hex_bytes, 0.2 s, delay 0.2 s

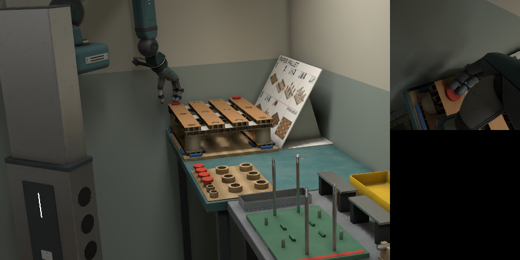R -126 438 2147, -7 100 -6, 72 9 69, 46, tips 15 16 124, 21 77 125, 4 77 125. Base. Camera 563, -1 25 97, 100 6 0

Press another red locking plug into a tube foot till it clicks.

6C17407B37EE8128C982180080080080080080080C803807800800800
